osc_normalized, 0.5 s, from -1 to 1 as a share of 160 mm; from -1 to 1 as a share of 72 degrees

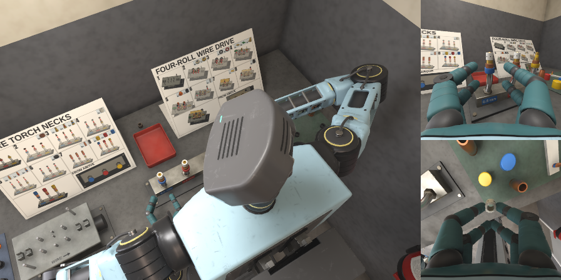R 282 -191 124, 1 0 -100, -45 -89 -1, 13, tips 18 -15 130, 19 14 130, -19 6 130, -19 -5 130. L 289 150 120, 90 -38 22, -39 -92 0, 42, tips 19 29 131, 19 -30 132, -19 -29 131, -19 29 131. Base. Camera -88 165 1079, 45 -23 -86, -49 -87 -2

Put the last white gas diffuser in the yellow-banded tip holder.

[0.204, 0.528, 0.254, -0.001, -0.001, 0.237, 1.00, 0.000, 0.000, 0.000, 0.000, 0.000, 0.000, 0.000, 0.000, 0.000, 0.000, 0.000, 0.000, 0.002, 0.001, -0.001, 0.000, 0.000, 0.000, 0.25, 0.000, 0.000, 0.000, 0.000, 0.000, 0.000, 0.000, 0.000, 0.000, 0.000, 0.000, 0.000, 0.000, 0.000, 0.000]
